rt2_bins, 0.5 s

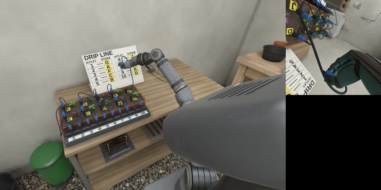R 686 86 1135, 90 22 -37, -24 97 0, 8, tips 13 28 104, 17 48 106, 3 48 106. Base. Camera -78 302 1544, 71 -32 -63, -41 -91 0

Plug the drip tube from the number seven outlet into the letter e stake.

0 124 124 103 128 128 128 255 128 128 128 128 128 128 128 128 128 128 128 128
